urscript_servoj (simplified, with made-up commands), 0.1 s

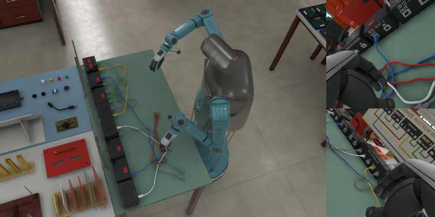R joints 50 82 -64 123 92 -25 -22, 424 -250 182, 19 23 -96, 62 73 29, 27, tips 16 26 124, 21 68 125, 4 68 125. L joints -9 6 -15 137 -36 -106 49, 315 280 75, -7 8 -99, -64 -77 -2, 26, tips 15 -26 124, 21 -67 125, 4 -67 125. Torso joints 347. Base. Camera 358 1111 1795, 0 -54 -84, -100 -6 4
right: servoj([0.8722, 1.4299, -1.1128, 2.1399, 1.6133, -0.4293, -0.3754])
right: rq_move(183)
right: set_thumb([0.016, 0.026, 0.124])
right: set_index([0.021, 0.068, 0.125])
right: set_middle([0.004, 0.068, 0.125])
left: servoj([-0.1529, 0.1133, -0.2563, 2.3910, -0.6272, -1.8487, 0.8621])
left: rq_move(187)
left: set_thumb([0.015, -0.026, 0.124])
left: set_index([0.021, -0.067, 0.125])
left: set_middle([0.004, -0.067, 0.125])
set_torso([0.347])
set_base([0.000, 0.000, 0.0000])

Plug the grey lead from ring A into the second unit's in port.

right: servoj([0.8725, 1.4253, -1.1127, 2.1331, 1.6173, -0.4313, -0.3804])
right: rq_move(182)
right: set_index([0.022, 0.068, 0.125])
right: set_middle([0.004, 0.068, 0.126])
left: servoj([-0.1489, 0.1124, -0.2564, 2.3856, -0.6263, -1.8484, 0.8613])
left: rq_move(185)
set_base([-0.024, 0.011, -0.0785])
